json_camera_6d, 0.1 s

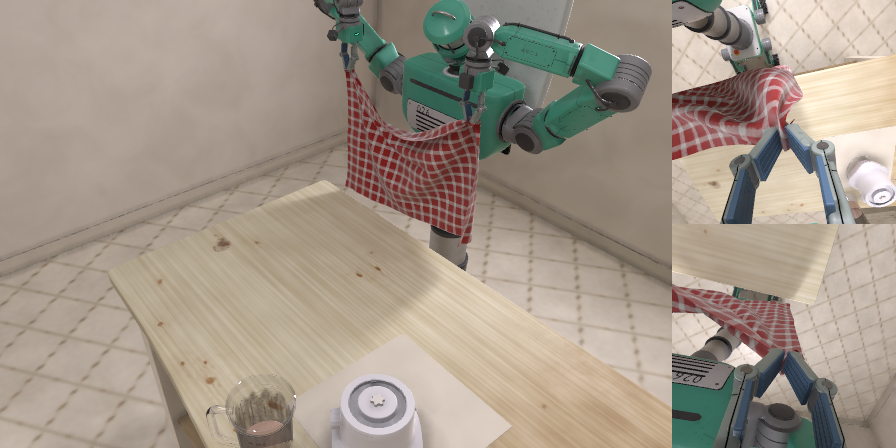R 41 -496 1840, 1 82 58, -62 -45 64, 3. L 350 -275 1517, 2 82 57, 62 44 -65, 6. Base. Camera 2040, -2 -81 -58
{"right": {"position": [0.041, -0.496, 1.840], "rotation": [-0.782, 0.365, -0.506, -0.623, -0.447, 0.642], "gripper": 0.003}, "left": {"position": [0.350, -0.275, 1.517], "rotation": [0.784, -0.365, 0.503, 0.621, 0.438, -0.650], "gripper": 0.006}, "base": [0.000, 0.000, 0.000]}

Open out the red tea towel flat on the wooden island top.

{"right": {"position": [0.039, -0.494, 1.838], "rotation": [-0.782, 0.371, -0.501, -0.624, -0.447, 0.641], "gripper": 0.006}, "left": {"position": [0.347, -0.273, 1.516], "rotation": [0.783, -0.377, 0.494, 0.621, 0.441, -0.648], "gripper": 0.006}, "base": [0.000, 0.000, 0.000]}
